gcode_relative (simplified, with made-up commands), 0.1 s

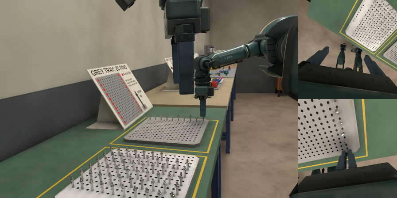R 257 -452 52, 0 0 -100, -32 -95 0, 7. L 397 126 268, 0 0 -100, 0 -100 0, 110. Base. Camera 436 520 319, 5 -98 -19, -100 -4 -7

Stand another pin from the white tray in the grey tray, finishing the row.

T1 G91 G1 X0.3 Y-0.4 Z-1.1 A0.0 B0.0 C0.0 S0.3
